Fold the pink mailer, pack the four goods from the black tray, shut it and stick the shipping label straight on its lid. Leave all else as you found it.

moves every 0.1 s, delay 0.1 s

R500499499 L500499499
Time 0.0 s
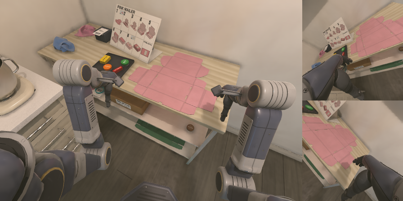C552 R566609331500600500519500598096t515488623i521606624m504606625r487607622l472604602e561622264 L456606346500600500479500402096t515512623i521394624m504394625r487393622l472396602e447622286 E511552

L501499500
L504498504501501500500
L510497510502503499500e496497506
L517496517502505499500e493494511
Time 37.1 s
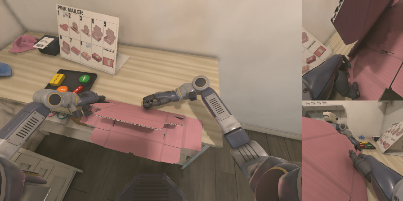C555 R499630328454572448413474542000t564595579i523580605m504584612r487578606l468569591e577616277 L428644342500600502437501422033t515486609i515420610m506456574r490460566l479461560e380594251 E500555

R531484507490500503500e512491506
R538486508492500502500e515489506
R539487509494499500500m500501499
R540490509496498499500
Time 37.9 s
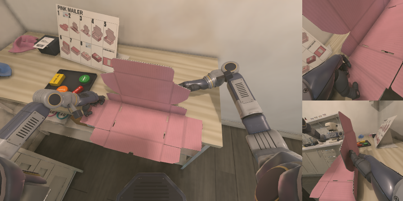C555 R531619334456562435411481542000t564595579i523580605m505584611r487578606l468569591e587606284 L428644342500600502437501422033t515486609i515420610m506456574r490460566l479461560e380594251 E500555

R541499503508495492500e519482502
R541501501511495491500e523480498 Li498493503
R541502501512495491500
R540500500513495492500
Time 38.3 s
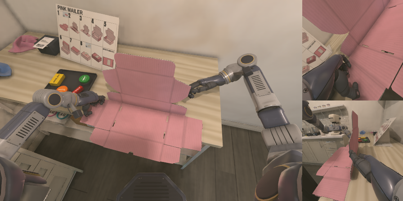C555 R550619336467574441407486534000t564595579i523580605m505584611r487578606l468569591e595598285 L428644342500600502437501422034t515487609i515420610m506456574r490460566l479461560e380594251 E500555

R537499499512496492500 L500511498
R521497493511502492500 L501498498
R503495486509509492500 L503481498498500500500e494489505
R493493480508513493500 L514469495499502500500t500500501e492485508
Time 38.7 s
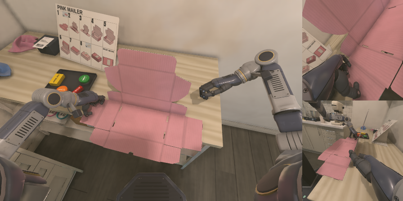C555 R562619332478587457406493534000t564595579i523580605m505584611r487578606l468569591e603596275 L428641341500600500437500422037t519487611i514414613m506456574r490460566l479461560e379592250 E500555

R492492478509514494500 L527465488500504500500t497499499i501504498e494486511
R492493478509514494500 L537470484500506500500t497499498i501506497
R491494479508514494500 L542477483500508500500
R491494480508514494500 L543481484500508500500t499500499i501503499
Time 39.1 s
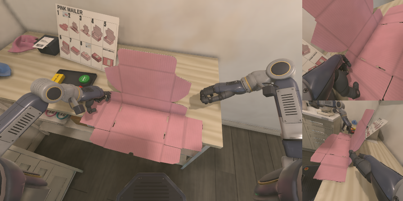C555 R559616325479593472414496551000t564595579i523580605m505584611r487578606l468569591e602603263 L441629336500600500432500427034t516486610i515418611m506456574r490460566l479461560e378588255 E500555

R491493481509514494500 L542481486500508500500
R491493480509514494500 L528487490500506500500i500501500e502494521
R491493479508514493500 L511495495
R491493480508514493500e484513475
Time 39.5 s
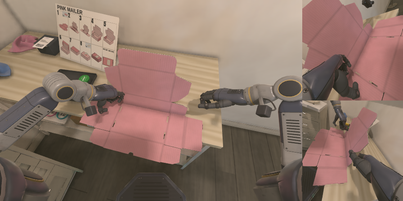C555 R556614317484598489427496568000t564595579i523580605m505584611r487578606l468569591e597610249 L455622331500600500425500434033t515486609i515420610m506456574r490460566l479461560e378586264 E500555

R490493480508513494500e481513476
R491494480508513494500e475515478
R492495480508513494500e470516480 L500500500
R495497487505509496500
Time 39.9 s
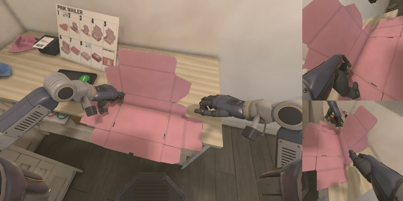C555 R552611310493600504442492581000t564595579i523580605m505584611r487578606l468569591e588617239 L455622331500600500425500434033t515486609i515420610m506456574r490460566l479461560e378586264 E500555

R498499495502504498500
hold
hold
hold
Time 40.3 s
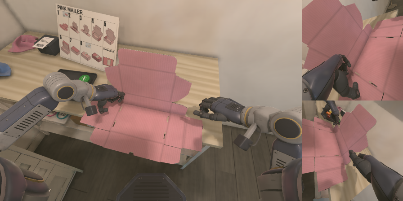C555 R551610308496600508447491584000t564595579i523580605m505584611r487578606l468569591e582620235 L455622332500600500425500434033t515486609i515420610m506456574r490460566l479461560e379586264 E500555

hold
R500500498
R500500497
hold
hold
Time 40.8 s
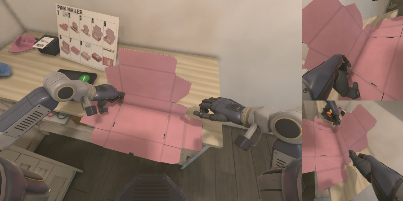C555 R551611307496600508447491584000t564595579i523580605m505584611r487578606l468569591e582620235 L455622332500600500425500434033t515486609i515420610m506456574r490460566l479461560e379586264 E500555

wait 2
R501500500 L501500500 B499501499
R502500502500499500500 L501500501 B498502499
R502499503 L501499502500499500500 B497503498
R502499504 L501499502 B496503498
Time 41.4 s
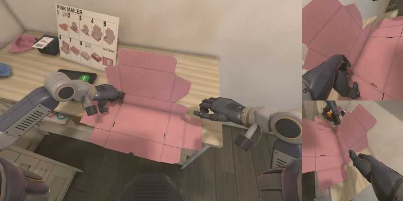C555 R552611308496600507446491584000t564595579i523580605m505584611r487578606l468569591e582619235 L455623332500600500425500434033t515486609i515420610m506456574r490460566l479461560e378586264 E500555

R502500505 L502500503 B495504497
R503500506 L503500504 B494505497
R504500507500499500500 L503499504500499500500 B493506496
R503500508 L502499505 B493506495
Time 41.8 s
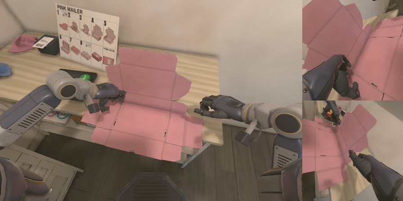C555 R553611311496600507446492584000t564595579i523580605m505584611r487578606l468569591e585618237 L456622334500600500426500433033t515486609i515420610m506456574r490460566l479461560e379586267 E500555

R504499509501499500500 L503500506 B492507495
R504499510 L504500507501499500500 B491508495
R504500510500499500500 L504499507 B490508494
R505500511500499500500 L504499507500499500500 B490508494
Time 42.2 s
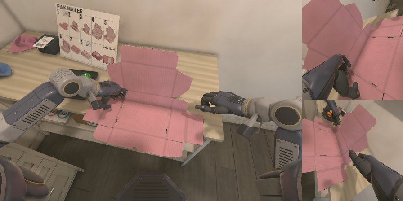C555 R554611315495600507445491583000t564595579i523580605m505584611r487578606l468569591e588617240 L458623337500600500427500432033t515486609i515420610m506456574r490460566l479461560e380586270 E500555

R505500512500498500500 L504500508500498500500 B490509494
R505499513 L504500509 B489510493
R505499514500499500500 L504500509500499500500 B488510493
R505499514501499500500 L504499509500498500500 B488510493
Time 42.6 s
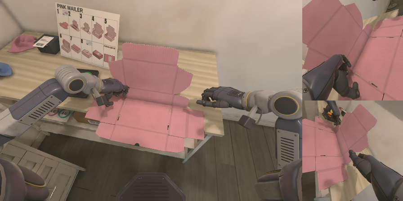C555 R556611321495600507443492582000t564595579i523580605m505584611r487578606l468569591e593614244 L459623341500600500428500431033t515486609i515420610m506456574r490460566l479461560e382586274 E500555

R505500513501499500500 L504499509 B488511493
R506500514500498500500 L505499509501499500500 B488511492
R506499515 L504499510501499500500 B487511492
R505499515501499500500e509491510 L504500510500498500500 B487511492
